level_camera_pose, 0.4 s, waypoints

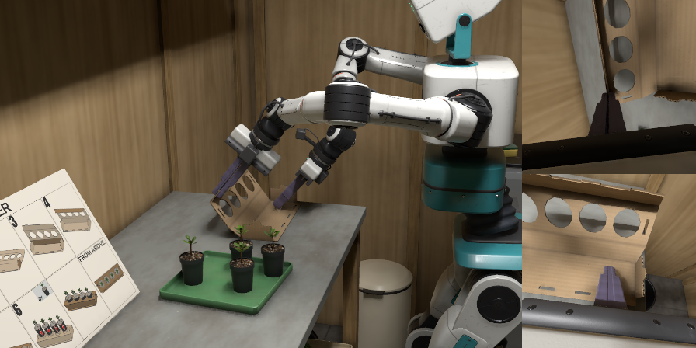R 32 662 1806, -63 76 17, 27 1 96, 0. L -117 564 1638, -61 77 17, 75 63 -20, 2. Base. Camera 681, -1 30 95, 100 3 0
R508665702437576517527501596000 L471641659439577517575563480002 B500500500

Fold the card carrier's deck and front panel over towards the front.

R509667702438577517527500596000 L466650661417550523549586486000
